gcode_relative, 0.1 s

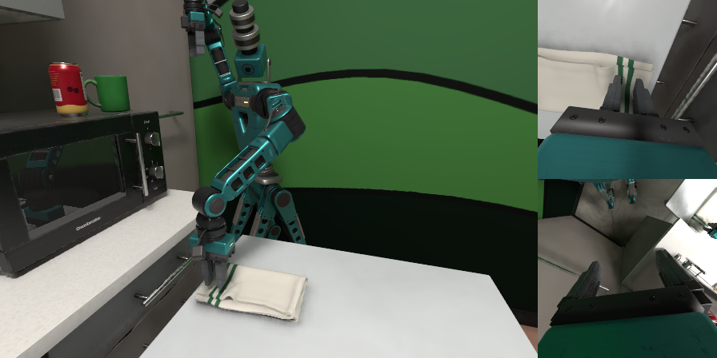R 281 34 1362, 0 0 -100, 0 100 0, 94. L 415 584 795, 0 0 -100, 71 -71 0, 23. Camera 574 1191 1259, -43 -85 -31, -89 45 0

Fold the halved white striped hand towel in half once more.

T2 G91 G1 X0.6 Y-0.4 Z7.7
